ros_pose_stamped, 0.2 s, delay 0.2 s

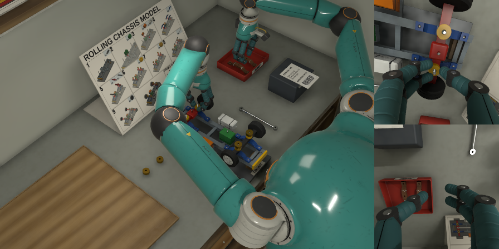R 546 -329 142, 0 0 -100, -8 100 0, 27, tips 0 -23 145, 12 21 147, -12 22 147. L 536 -71 106, 0 0 -100, 97 25 0, 9, tips 0 13 145, 12 -14 146, -12 -13 146. Base. Camera -257 808 1315, 46 -49 -74, -73 -68 -1
right_pose: {position: {x: 0.5464, y: -0.3293, z: 0.1417}, orientation: {x: 0.040, y: -0.999, z: 0.000, w: 0.002}}
right_gripper: {position: 0.0270}
right_thumb: {thumb_x: 0.0000, thumb_y: -0.0226, thumb_z: 0.1454}
right_index: {index_x: 0.0115, index_y: 0.0214, index_z: 0.1467}
right_middle: {middle_x: -0.0115, middle_y: 0.0215, middle_z: 0.1465}
left_pose: {position: {x: 0.5362, y: -0.0705, z: 0.1058}, orientation: {x: 0.614, y: 0.789, z: -0.001, w: 0.000}}
left_gripper: {position: 0.0091}
left_thumb: {thumb_x: 0.0000, thumb_y: 0.0128, thumb_z: 0.1454}
left_index: {index_x: 0.0115, index_y: -0.0141, index_z: 0.1458}
left_middle: {middle_x: -0.0115, middle_y: -0.0127, middle_z: 0.1457}
base: {forward: 0.0000, left: 0.0000, turn_left: 0.000}

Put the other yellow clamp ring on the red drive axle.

right_gripper: {position: 0.0271}
right_thumb: {thumb_x: 0.0000, thumb_y: -0.0220, thumb_z: 0.1454}
right_index: {index_x: 0.0115, index_y: 0.0216, index_z: 0.1467}
right_middle: {middle_x: -0.0115, middle_y: 0.0216, middle_z: 0.1465}
left_pose: {position: {x: 0.5363, y: -0.0706, z: 0.1047}, orientation: {x: 0.614, y: 0.789, z: -0.001, w: 0.001}}
left_gripper: {position: 0.0111}
left_thumb: {thumb_x: 0.0000, thumb_y: 0.0149, thumb_z: 0.1455}
left_index: {index_x: 0.0115, index_y: -0.0162, index_z: 0.1458}
left_middle: {middle_x: -0.0115, middle_y: -0.0147, middle_z: 0.1457}
base: {forward: -0.0001, left: 0.0001, turn_left: 0.000}
